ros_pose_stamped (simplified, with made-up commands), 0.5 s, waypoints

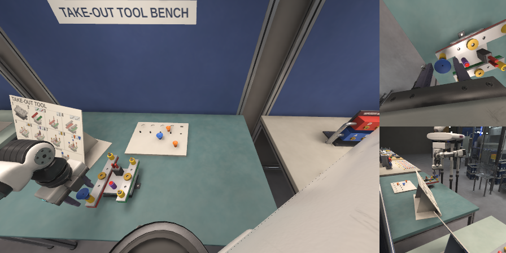R 574 179 140, 0 0 -100, 73 -69 0, 49. Base. Camera 241 -40 628, 62 -35 -70, -49 -87 0
pose: {position: {x: 0.5736, y: 0.1789, z: 0.1398}, orientation: {x: 0.918, y: 0.397, z: 0.001, w: 0.002}}
gripper: {position: 0.0494}
base: {forward: 0.0000, left: 0.0000, turn_left: 0.000}

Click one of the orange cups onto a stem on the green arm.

pose: {position: {x: 0.5796, y: 0.1593, z: 0.1788}, orientation: {x: 0.918, y: 0.397, z: -0.002, w: -0.002}}
